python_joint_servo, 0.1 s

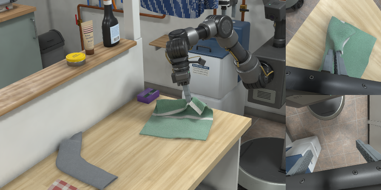R joints 159 -6 -121 67 66 107 -57, 313 51 207, 0 0 -100, 0 100 0, 110. L joints 162 28 108 68 -39 81 95, 157 763 85, -26 2 -97, -44 89 14, 6. Torso joints 368. Camera -604 2133 879, 52 -73 -44, -82 -57 -4
right.servo_j([2.772, -0.101, -2.109, 1.169, 1.146, 1.863, -0.998])
right.gripper.move(0.110)
left.servo_j([2.823, 0.483, 1.878, 1.188, -0.673, 1.419, 1.652])
left.gripper.move(0.006)
torso.move(0.368)

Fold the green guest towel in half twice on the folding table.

right.servo_j([2.771, -0.101, -2.108, 1.168, 1.145, 1.864, -0.999])
left.servo_j([2.814, 0.464, 1.877, 1.196, -0.672, 1.270, 1.648])
left.gripper.move(0.005)
